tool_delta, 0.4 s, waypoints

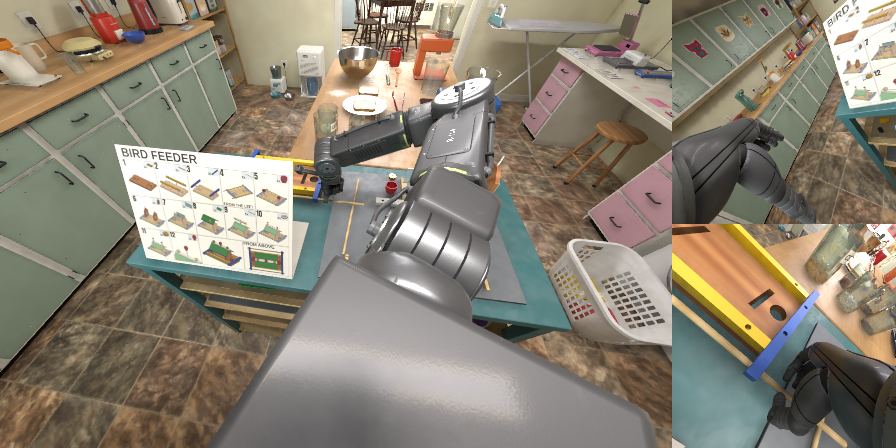R -26 531 513, -5 95 -30, 17 30 94, 9, tips 15 24 90, 15 55 92, 5 37 62, -9 34 56, -18 33 50. L -501 366 16, -18 97 18, 68 26 -68, 81, tips 13 10 103, 18 -89 104, 3 -90 105, -11 -90 102, -24 -88 86. Base. Head -60 52. Camera 558, 0 79 61, 100 0 0

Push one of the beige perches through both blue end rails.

R498493481505500500501t500500500i500500500m500500499r500500499l500500500 L500500500500500500500 B500500500 E500500
